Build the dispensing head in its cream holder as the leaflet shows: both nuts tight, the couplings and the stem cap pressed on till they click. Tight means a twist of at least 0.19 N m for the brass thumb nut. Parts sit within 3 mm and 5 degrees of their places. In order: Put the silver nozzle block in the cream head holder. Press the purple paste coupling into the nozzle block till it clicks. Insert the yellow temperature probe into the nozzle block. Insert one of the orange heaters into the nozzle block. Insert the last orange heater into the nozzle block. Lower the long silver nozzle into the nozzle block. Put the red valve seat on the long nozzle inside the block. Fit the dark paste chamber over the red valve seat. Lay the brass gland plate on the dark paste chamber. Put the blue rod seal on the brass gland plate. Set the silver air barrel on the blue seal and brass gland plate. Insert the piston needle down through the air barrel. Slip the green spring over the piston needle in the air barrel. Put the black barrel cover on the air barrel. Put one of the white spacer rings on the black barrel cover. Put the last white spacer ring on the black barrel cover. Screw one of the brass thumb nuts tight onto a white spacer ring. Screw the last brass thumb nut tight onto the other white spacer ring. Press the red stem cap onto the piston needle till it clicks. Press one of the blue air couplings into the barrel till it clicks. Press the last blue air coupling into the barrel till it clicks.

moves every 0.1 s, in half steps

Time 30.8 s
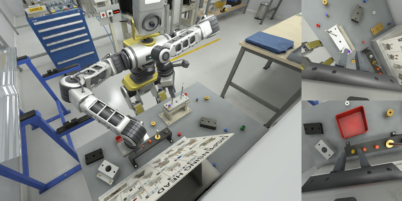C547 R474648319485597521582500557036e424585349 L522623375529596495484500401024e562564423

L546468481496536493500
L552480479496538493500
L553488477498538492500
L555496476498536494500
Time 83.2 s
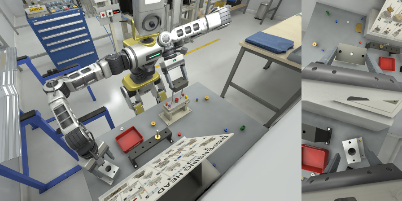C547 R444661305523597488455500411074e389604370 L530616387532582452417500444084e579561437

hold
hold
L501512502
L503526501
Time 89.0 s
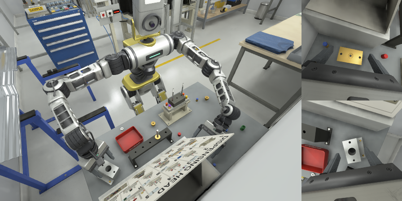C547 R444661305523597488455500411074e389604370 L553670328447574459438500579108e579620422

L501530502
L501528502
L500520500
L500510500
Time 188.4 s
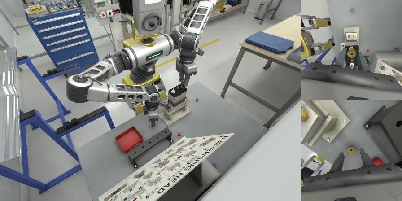C547 R495666367500600500508500400049e431583348 L536620393500600500540500408034e566541454

L500500500500476500500
hold
hold
L500500500500500500466
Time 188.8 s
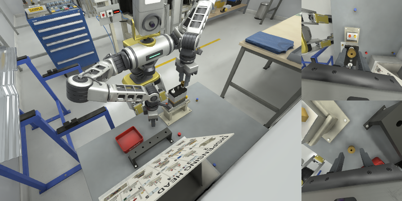C547 R495666367500600500508500400049e431583348 L536620393500600500544500410029e565540454

hold
hold
hold
L500500500500508500500
L500500500500546500500
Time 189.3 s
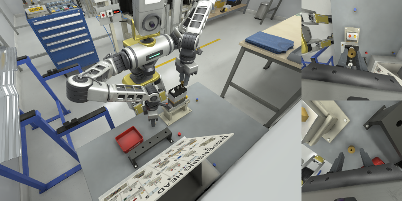C547 R495666367500600500508500400049e431583348 L536620393500600500542500409025e565540454

L500500500500586500500
L500500500500604500500
L500500500500608500500
L500500500500608500500
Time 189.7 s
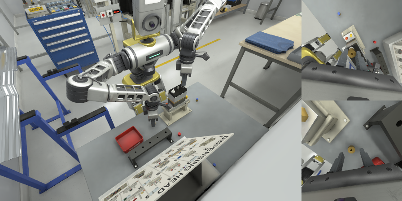C547 R495666367500600500508500400049e431583348 L536620393500600500474500403025e574546451

L500500500500608500500
L500500500500608500500
L501500502500608500500
L501500502502608499500e523530486
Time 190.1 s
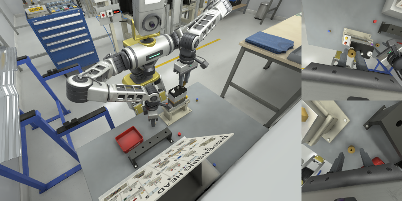C547 R495666367500600500508500400049e431583348 L536620393500600499413500451025e581554448

L501500502502608499500
L501500502502608499500
L501500502500608500500
L501500502500608500500e517528486
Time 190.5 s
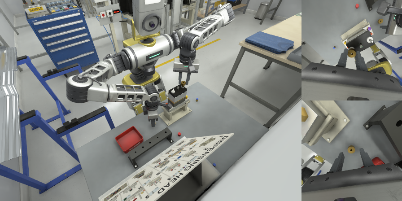C547 R495666367500600500508500400049e431584348 L536621393500600500402500519025e586561445

L501500502502608499500
L501500502502608499500
L501500502500608500500
L501500502500610500500e510526491
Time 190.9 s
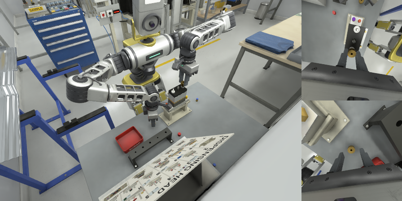C547 R495666367500600500508500400049e431583348 L536621393500600500454500589025e589567442

L501500502500610500500
L500500500502608499500
L498500501502608499500
L498500501500608500500e505524488
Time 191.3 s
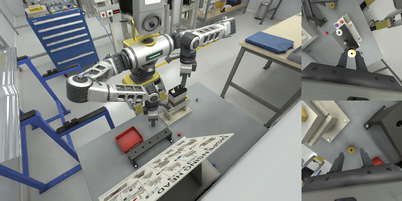C547 R495666367500600500508500400049e431584348 L536621393500600500522500598023e591574439

L498500501500608500500
L499500503502610499500
L499500503502610499500
L501500502502608499500e501518491
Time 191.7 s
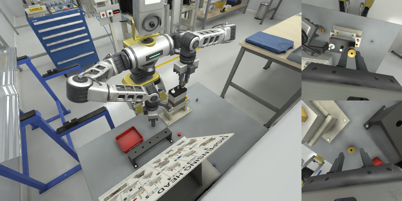C547 R495666367500600500508500400049e431584348 L536621393500600500590500543023e592579437

L501500502502608499500
L501500502502608499500e499500498
L501500502502610499500
L501500502500610500500e501512496
